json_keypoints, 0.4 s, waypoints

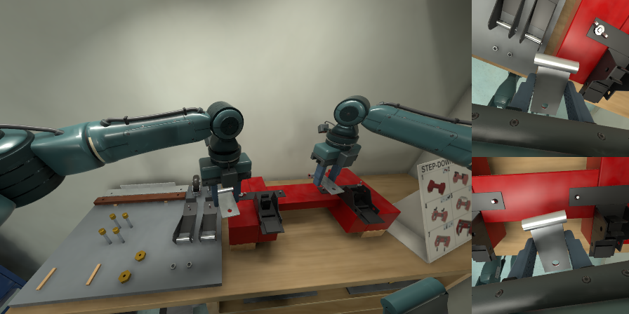R 403 -382 219, 1 0 -100, 1 -100 0, 42. L 406 -78 221, 0 1 -100, 1 -100 -1, 42. Base. Head -15 31. Camera 117 -25 524, 83 -23 -52, -27 -96 0
{"right": {"points": [401.8, -382.1, 338.9, 402.9, -350.4, 219.0, 403.6, -412.9, 218.8]}, "left": {"points": [405.5, -79.8, 340.5, 405.9, -109.5, 220.2, 405.1, -47.0, 221.0]}, "base": [0.0, 0.0, 0.000], "head": [-0.269, 0.542]}

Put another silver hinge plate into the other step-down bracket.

{"right": {"points": [401.1, -381.1, 339.9, 402.3, -354.5, 220.0, 403.0, -407.2, 219.9]}, "left": {"points": [404.7, -78.8, 341.4, 405.3, -103.8, 221.1, 404.6, -51.1, 221.7]}, "base": [-27.0, -43.0, -0.150]}
